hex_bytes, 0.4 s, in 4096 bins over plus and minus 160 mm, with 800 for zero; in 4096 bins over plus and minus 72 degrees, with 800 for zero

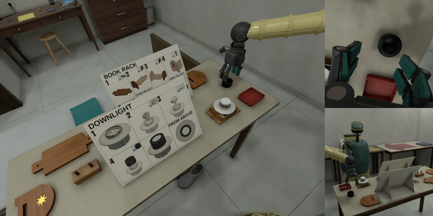R 310 582 712, -1 100 0, 88 1 48, 74. Camera 680, -8 75 65, 99 11 0

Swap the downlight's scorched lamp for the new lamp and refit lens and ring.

6616136C5800800800572
